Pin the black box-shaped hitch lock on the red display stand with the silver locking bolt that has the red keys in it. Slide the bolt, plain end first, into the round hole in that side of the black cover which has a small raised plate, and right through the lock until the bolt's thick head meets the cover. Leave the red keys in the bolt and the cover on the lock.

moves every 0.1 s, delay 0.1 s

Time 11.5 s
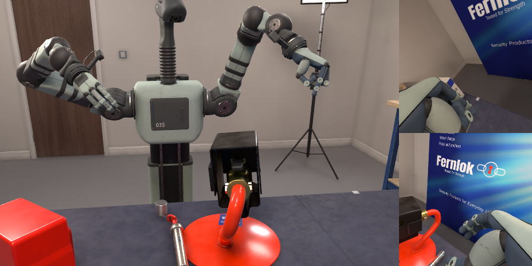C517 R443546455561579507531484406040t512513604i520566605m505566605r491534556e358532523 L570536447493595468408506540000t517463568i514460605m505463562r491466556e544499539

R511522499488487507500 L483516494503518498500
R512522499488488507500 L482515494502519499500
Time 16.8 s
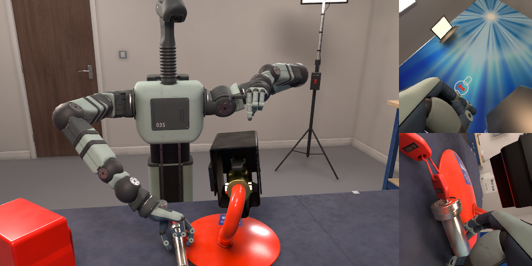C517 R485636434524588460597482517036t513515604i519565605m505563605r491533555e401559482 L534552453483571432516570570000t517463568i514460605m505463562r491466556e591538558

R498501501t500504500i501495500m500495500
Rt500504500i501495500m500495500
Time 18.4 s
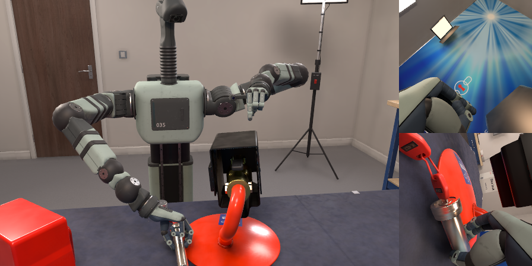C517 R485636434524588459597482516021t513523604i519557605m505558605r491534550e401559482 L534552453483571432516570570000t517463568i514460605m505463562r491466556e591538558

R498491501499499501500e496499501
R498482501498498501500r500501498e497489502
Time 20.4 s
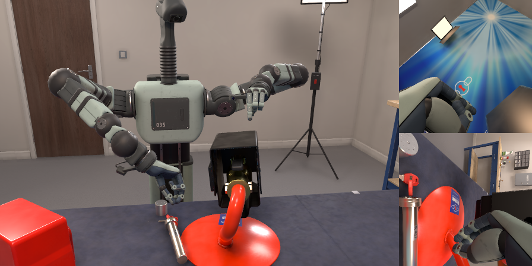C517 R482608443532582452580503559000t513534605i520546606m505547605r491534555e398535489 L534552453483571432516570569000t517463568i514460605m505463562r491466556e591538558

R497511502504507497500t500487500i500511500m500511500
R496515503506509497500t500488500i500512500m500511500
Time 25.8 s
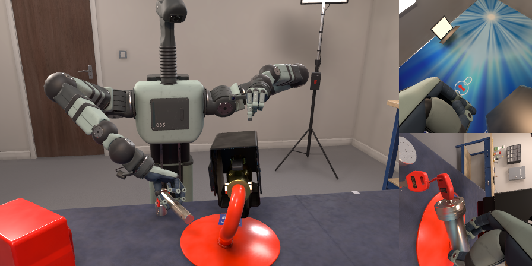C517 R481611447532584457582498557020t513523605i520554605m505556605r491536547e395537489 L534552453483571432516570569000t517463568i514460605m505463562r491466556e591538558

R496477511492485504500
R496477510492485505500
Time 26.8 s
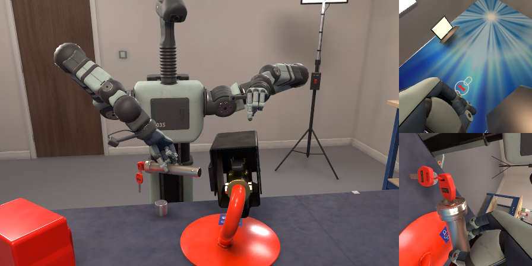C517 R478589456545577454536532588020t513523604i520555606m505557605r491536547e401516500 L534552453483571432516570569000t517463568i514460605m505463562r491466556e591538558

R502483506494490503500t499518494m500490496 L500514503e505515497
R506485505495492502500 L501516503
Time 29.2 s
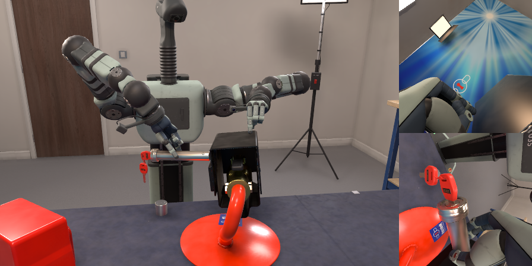C517 R483581458553572455519542589020t512524604i520555606m506557606r491536547e406512503 L534561454483571432516570569000t517463568i514460605m505463562r491466556e593545558

R501497501499499497500
R501497501
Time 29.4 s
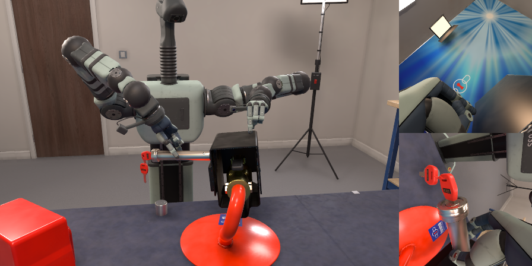C517 R484581458555571456519541589020t512524604i520555606m506557606r491536547e405512503 L534561454483571432516570569000t517463568i514460605m505463562r491466556e593545558

R503496501
R504496501 L499499502
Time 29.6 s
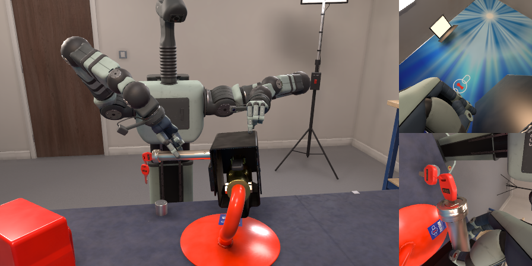C517 R484581458556570455519542589020t512524604i520555606m506557606r491536547e405513503 L534561454483571432516570569000t517463568i514460605m505463562r491466556e593545558

R504497501
R504497501
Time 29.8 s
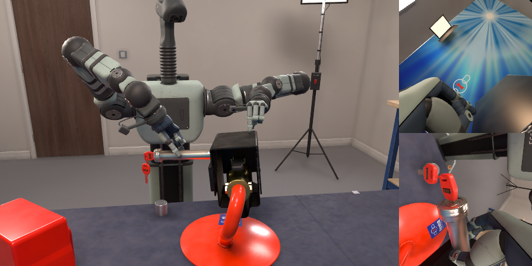C517 R486581458556570455519542589020t512524604i520555606m506557606r491536547e406513502 L534561454483571432516570569000t517463568i514460605m505463562r491466556e593545558

R504497501
R504497501
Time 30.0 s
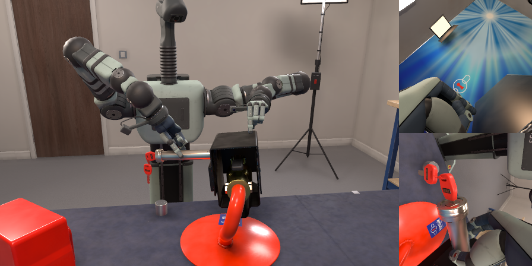C517 R487581458556570455519541589020t512524604i520555606m506557606r491536547e407513502 L534561454483571432516570569000t517463568i514460605m505463562r491466556e593545558

R504497501
R503497501
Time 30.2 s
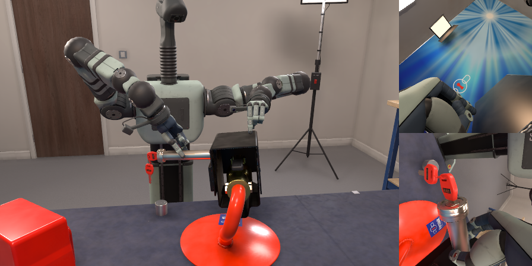C517 R488581458556570455519542589020t512524604i520555606m506557606r491536547e408513502 L534561454483571432516570569000t517463568i514460605m505463562r491466556e593545558

hold
hold
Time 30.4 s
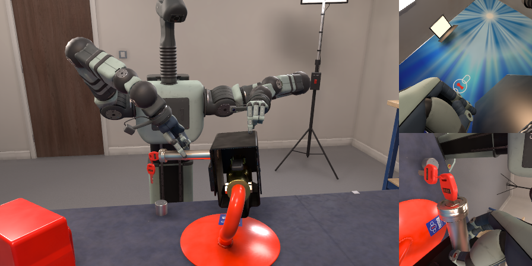C517 R489581457556570455519542589020t512524604i520555606m506557606r491536547e409513501 L534561454483571432516570569000t517463568i514460605m505463562r491466556e593545558

hold
R502497501500499499500 L499502501
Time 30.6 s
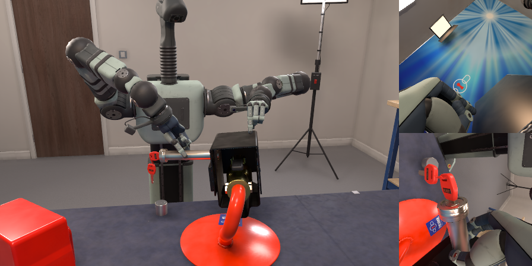C517 R489581457556570455519542589020t512524604i520555606m506557606r491536547e409513501 L534561454483571432516570569000t517463568i514460605m505463562r491466556e593545558

R507498500499498498500 L501505500
R511499499499498498500 L502506500
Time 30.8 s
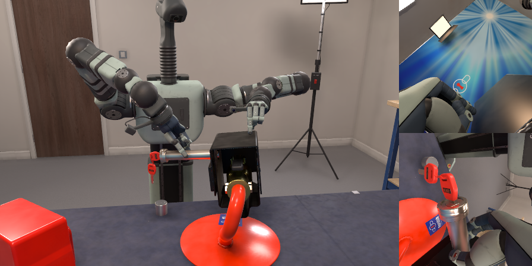C517 R490581457557569456519541589020t513524604i520555606m506557606r491536547e409513501 L534562454483571432516570569000t517463568i514460605m505463562r491466556e593545558

R513499499499498497500 L503505500
R515500498499498495500 L502505500
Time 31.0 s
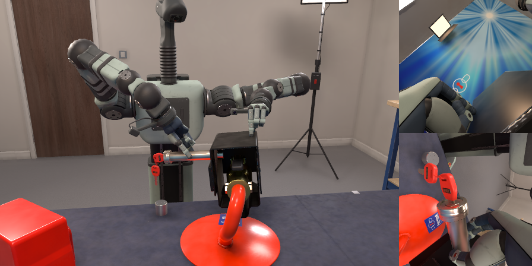C517 R493581456559568456518542589020t513524604i520555606m506557606r491536547e411514500 L535563453483571432516570569000t517463568i514460605m505463562r491466556e594547558

R516502499499499493500 L501505501
R516501498499500492500e501514489 L500504501
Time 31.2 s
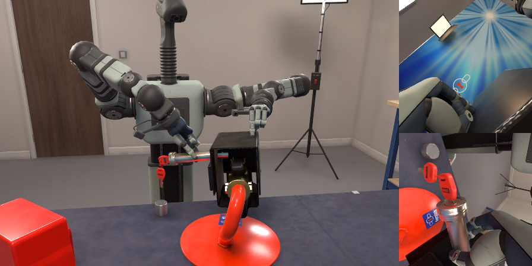C517 R497582456562565457518542589020t513524604i520555606m506557606r491536547e413516499 L536564453483571431516571569000t517463568i514458605m505463562r491466556e594547558

R515499498498500491500
R510498498499499493500
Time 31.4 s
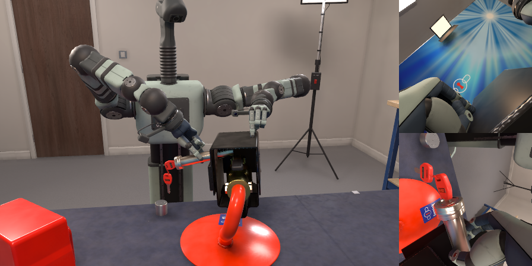C517 R501582455566561456521541589020t513524604i520555606m506557605r491536547e413518496 L536564453483570431516571569000t517463568i514457606m505463562r491466556e594548558

R505499500499499496500 Li501504499
R502499501499500498500
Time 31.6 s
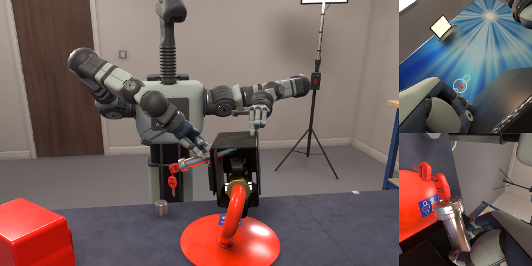C517 R503582455569558456522541589020t513524604i520555606m506557605r491536547e413521495 L536564453483570431516571569000t517463568i514457606m505463562r491466556e594548558

Li501505499
Li501505498
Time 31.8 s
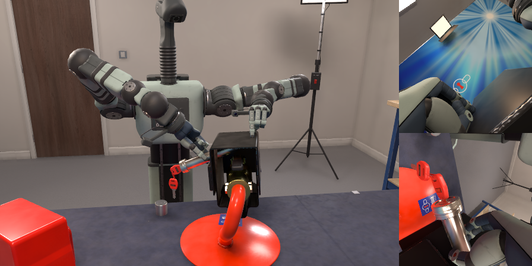C517 R504582455570556456523541588020t513524604i520555606m505557605r491536547e412521495 L536564453483570431516571569000t517463568i514457605m505463562r491466556e594548558

Li500506498
Li500505498
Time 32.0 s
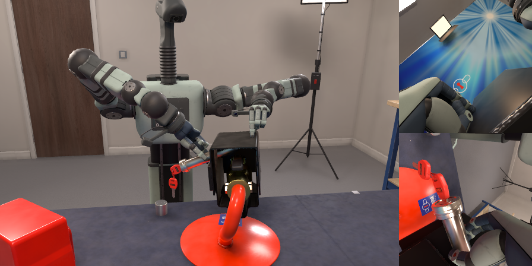C517 R504582455570556456523541588020t513524604i520555606m505557605r491536547e412521495 L536564453483570431516571569000t517463568i515457605m505463562r491466556e594548558

R500500501t500510497i499494498m500494498 L501504500
Rt500501500i500499500m500499500 L503506499i501506498
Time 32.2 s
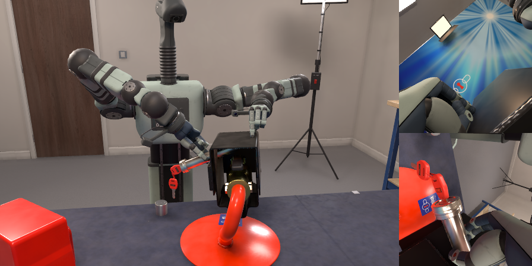C517 R504582455570556456523541588020t513524604i520555606m505557605r491536547e412521495 L536564453483570431516571568000t517463568i514458605m505463562r491466556e594548558

R498500501500499499500t500499500i500501500m500501500 L504508499i501504499
R495502501501499497500 Li501504499
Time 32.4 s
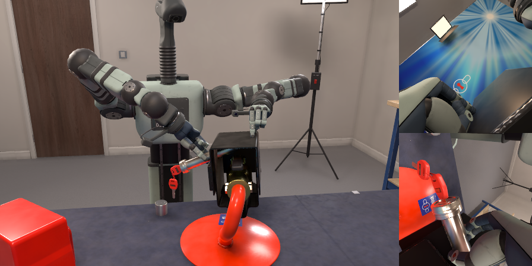C517 R503582455570556456523541588022t514522605i520556606m506557605r491536547e412521495 L536564453483570431516571568000t517463568i514459605m505463562r491466556e594548558

R490505501501498494500t499500500i500501500m500501500e487505497 Li501506498
R485508501501496490500t499500500m500501500e481508497 Li501508497
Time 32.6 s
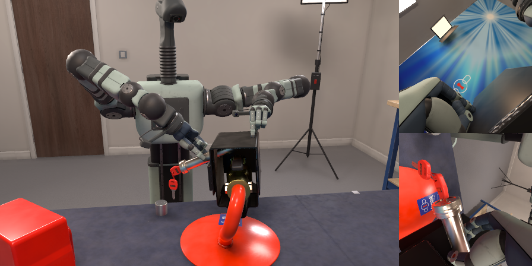C517 R503582455572554457523540589024t514521605i520557606m506558605r491536547e411522494 L536564453482570431516571568000t517463568i515457606m505463562r491466556e594549559

R481509501500495486500t500496500i500504500m500505500e477512496
R479511502501495484500t500492500i499509499m500508500r500499504e475517494 Li501509497
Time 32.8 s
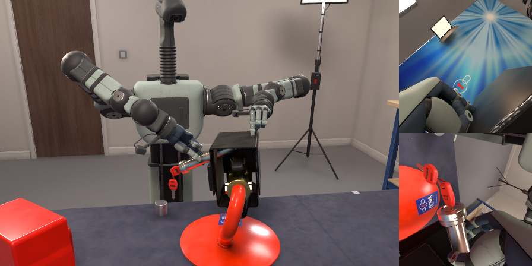C517 R499584456578548459523538590025t513521605i521558606m506559605r491536547e407523494 L536564453482570431516572568000t517463568i515457605m505463562r491466556e594549558

R481510502501494483500t500490500i499513499m500510500r500497505e477522492
R485509501501493483500t500489500i499512499m500510500r500498506e483525491
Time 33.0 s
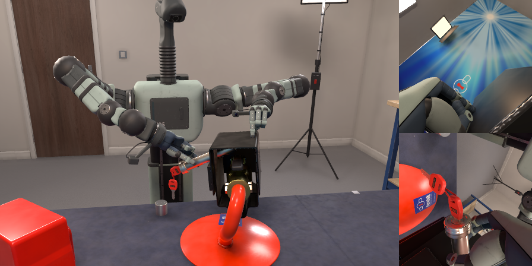C517 R495586456585538463525534591035t513516605i520563606m506565605r491536549e402526493 L536564453482570431516571568000t517463568i515458605m505463562r491466556e594549558

R489507501501493483500t500489500i500510500m500511500r500499504e488527490 Li501509497
R492506501501494483500m500507500r500500503e492528489 Li501509496
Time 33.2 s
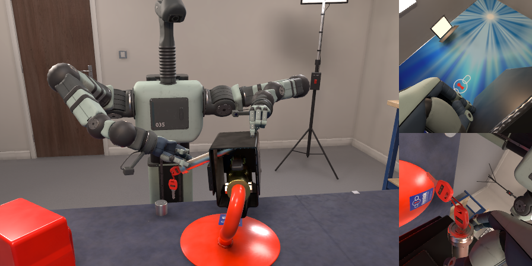C517 R492587456590527467524531592049t513510605i520571605m506571605r491534552e398531491 L536564453482570431516572568000t517463568i515458605m505463562r491466556e594549558

R493506500501494483500t500495500m500503500r500500502e494532489 Li501509496
R493506500500494482500e496535489 Li501509496
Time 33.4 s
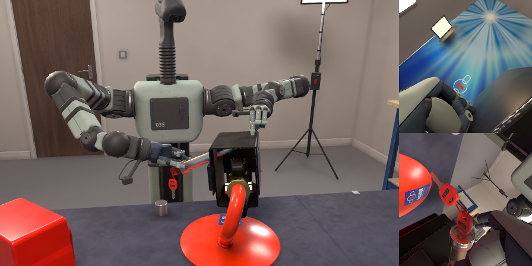C517 R490588457595516471524527593059t513505605i520575605m506576605r491534554e396537489 L536564453482570431516572568000t517463568i514458605m505463562r491466556e594549558

R494505500500494483500r500500501e499536490
R494504501501494485500e502535491 Li502512495
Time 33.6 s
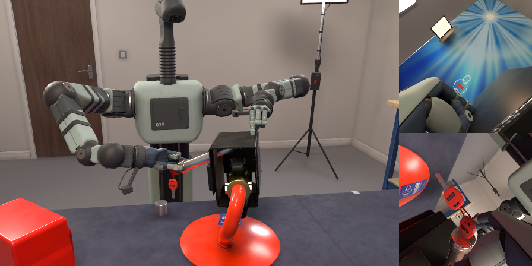C517 R489589457597503476523524594060t513503605i520575605m506576605r491534555e395544486 L536564453482570431516572568000t517463568i514458605m505463562r491466556e594549558

R496504501501495488500e503532493
R498503501500497491500e503523497 Li502512495
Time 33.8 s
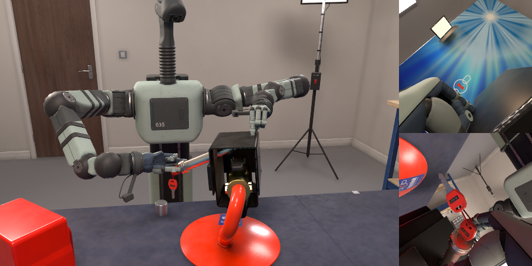C517 R487589457598494480521521596060t513503605i520575605m506576605r491534555e395551485 L536564453483570431516572568000t517463568i514458605m505463562r491466556e594549558

R499501501500498495500 Li502513495
hold
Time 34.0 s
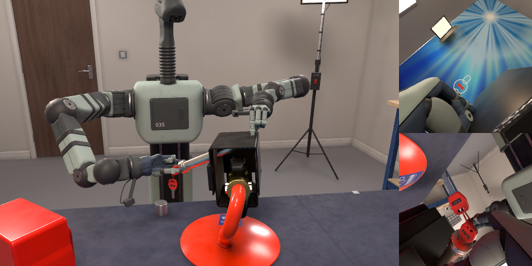C517 R487589457598488482520520596060t513503605i520575605m506576605r491534555e396556484 L536564453483570431516572568000t517463568i514458605m505463562r491466556e594549558

Li501511495
R501500500
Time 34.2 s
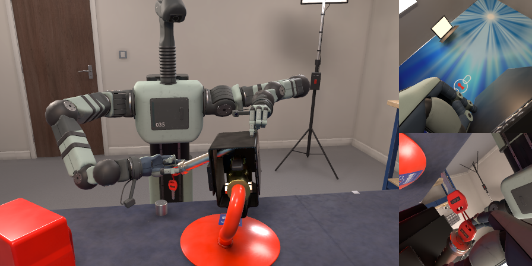C517 R487589457598487482520520596060t513503605i520575605m506576605r491534555e396558483 L536564453483570430516572568000t517463568i518459605m505463562r491466556e594549559

Li496509496
Li495509496
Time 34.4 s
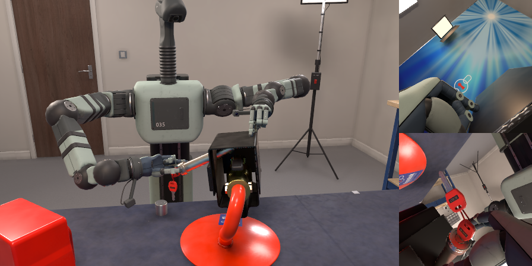C517 R487590457598487482520520596060t513503605i520575605m506576605r491534555e396558483 L536564453482570430516572568000t517463568i521461604m505463562r491466556e594549559

R500501502t500502500i500498500m500497500 Li496508496
R500504505t500504500i500495500m500495500 Li501510496
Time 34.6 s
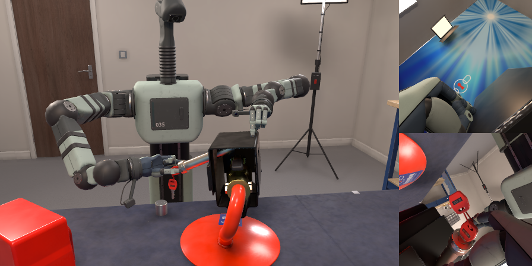C517 R487590457598487482520520596060t513503605i520575605m506576605r491534555e396558483 L536564453482570431516572568000t517463568i514460604m505463562r491466556e594549558

R500506506 Li501509496
R501504504t500501500i500501500m499500500 Li501510496
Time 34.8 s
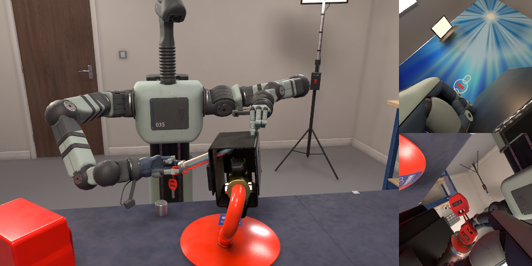C517 R486591458598487482520520596055t513505605i520572605m506572605r491534555e396557484 L536564453483570431516572568000t517463568i516459605m505463562r491466556e594549559

Rt500505500i500498500m500497500 Li500509496
Rt500499500i500499500m500499500 Li502509496
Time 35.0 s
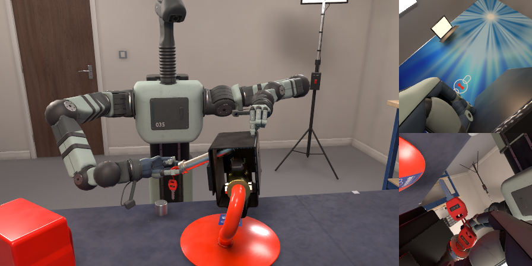C517 R486591459598487482520520596054t513506605i520572605m505572605r491534555e396557484 L536564453483570431516572568000t517463568i514460604m505463562r491466556e594549558

Rt500501500i500499500 Li501509496
hold
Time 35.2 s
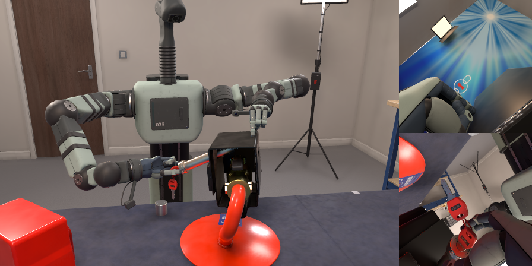C517 R487591459598487482520520596051t513507605i520571605m505570606r491534555e396557484 L536564453483570431516572568000t517463568i515459605m505463562r491466556e594549559

Li502511496
R502500500
R502501499i500499500
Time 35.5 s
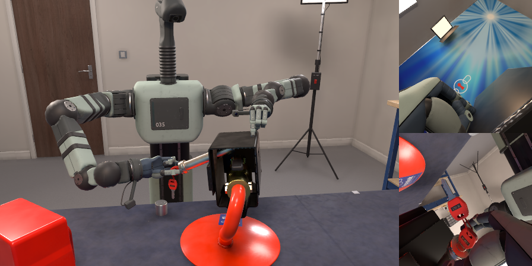C517 R487591459598487482520520596051t513507605i520571605m505571606r491534555e396557484 L536564453483570431516572568000t517463568i514459605m505463562r491466556e594549559

Li501509496
Li502509496
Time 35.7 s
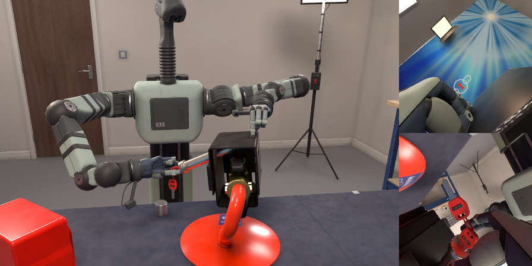C517 R487592459598487482520520596051t513507605i520571605m505571606r491534555e396558483 L536564453483570431516572568000t517463568i515461604m505463562r491466556e594549558

R501499501 Li502510496
Rt500499500m500499500
Rt500503500i500496500m500496500
Rt500504500i500495500m500495500 Li501508497
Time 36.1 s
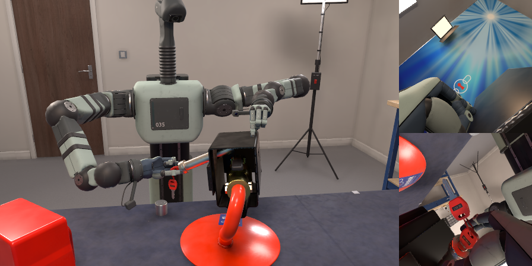C517 R487592459598487482520520596050t513507605i520570605m505570606r491534555e396558483 L536564453483570431516572568000t517463567i515461604m505463562r491466556e594549558

Ri500495500m500495500
Rt500504500i500495500m500494500
